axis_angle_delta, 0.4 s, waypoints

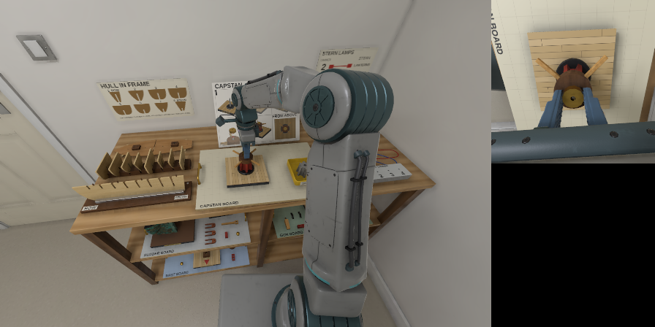R 554 144 126, -1 -1 -100, 99 16 -1, 28. Camera 5 150 613, 71 -1 -71, -1 -100 0

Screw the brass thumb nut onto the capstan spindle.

position: 0.0 0.0 0.0; rotation: 0.00 0.00 -1.00 44.5; gripper: 2.4
